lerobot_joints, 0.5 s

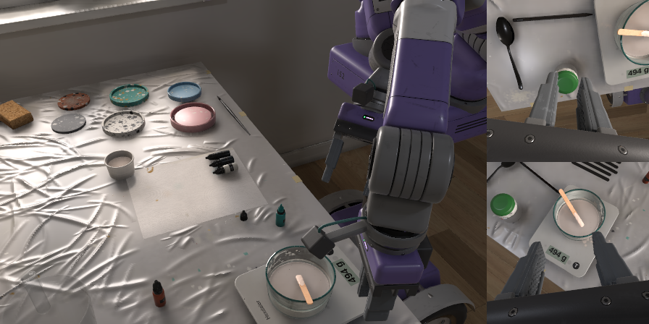R joints -47 58 8 101 78 -27 97, 404 278 208, 53 38 -76, 67 -74 9, 58. L joints 3 55 -58 64 32 66 108, 500 480 199, 0 0 -100, -38 -92 0, 26. Torso joints 255. Camera 789 741 704, -31 -72 -62, -92 40 -1
{"right_j1.pos": -47.1, "right_j2.pos": 57.9, "right_j3.pos": 8.1, "right_j4.pos": 101.5, "right_j5.pos": 78.3, "right_j6.pos": -27.5, "right_j7.pos": 96.7, "right_grip.pos": 62, "left_j1.pos": 3.4, "left_j2.pos": 55.1, "left_j3.pos": -57.6, "left_j4.pos": 64.2, "left_j5.pos": 31.6, "left_j6.pos": 65.8, "left_j7.pos": 107.6, "left_grip.pos": 27, "t1.pos": 255.5}

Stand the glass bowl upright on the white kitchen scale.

{"right_j1.pos": -47.1, "right_j2.pos": 57.9, "right_j3.pos": 8.1, "right_j4.pos": 101.5, "right_j5.pos": 78.2, "right_j6.pos": -27.5, "right_j7.pos": 96.8, "right_grip.pos": 58, "left_j1.pos": 3.4, "left_j2.pos": 55.1, "left_j3.pos": -57.6, "left_j4.pos": 64.2, "left_j5.pos": 31.6, "left_j6.pos": 65.8, "left_j7.pos": 107.6, "left_grip.pos": 27, "t1.pos": 255.5}
